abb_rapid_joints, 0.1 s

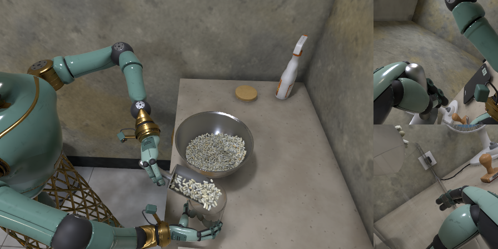R joints 85 17 26 75 -33 60 67, 560 -102 66, 58 79 -20, 81 -59 0, 81, tips 13 -18 99, 18 89 103, 4 88 106. L joints 100 27 72 101 8 5 -104, 439 -91 211, 36 -51 -78, -14 79 -59, 0, tips 12 -44 100, 17 -33 102, 4 -40 104. Torso joints 778. Camera 522 -409 771, -3 68 -73, 100 5 0
T_ROB_R: MoveAbsJ [85.1,17.3,25.8,74.8,-32.5,59.5,67.4], vmax, fine, tool0;
T_ROB_R: g_MoveTo 80.6;
T_ROB_R: Set_thumb [13.1,-17.9,99.1];
T_ROB_R: Set_index [18.2,89.2,103.1];
T_ROB_R: Set_middle [4.0,87.9,106.3];
T_ROB_L: MoveAbsJ [100.4,26.6,71.6,101.3,8.5,5.0,-103.8], vmax, fine, tool0;
T_ROB_L: g_MoveTo 0.0;
T_ROB_L: Set_thumb [12.2,-44.2,100.4];
T_ROB_L: Set_index [17.0,-33.0,101.7];
T_ROB_L: Set_middle [4.0,-39.7,103.9];
Set_torso [778.4];

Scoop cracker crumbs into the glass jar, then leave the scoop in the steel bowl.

T_ROB_R: MoveAbsJ [85.2,17.4,25.8,74.9,-32.4,59.4,67.4], vmax, fine, tool0;
T_ROB_R: g_MoveTo 78.7;
T_ROB_R: Set_thumb [11.8,-12.1,101.0];
T_ROB_R: Set_index [17.8,77.2,106.0];
T_ROB_R: Set_middle [3.6,76.3,106.5];
T_ROB_L: MoveAbsJ [100.3,26.8,71.7,101.6,8.3,5.1,-103.9], vmax, fine, tool0;
T_ROB_L: Set_thumb [23.6,-67.0,85.5];
T_ROB_L: Set_index [14.0,-14.9,89.5];
T_ROB_L: Set_middle [4.2,-31.0,98.7];
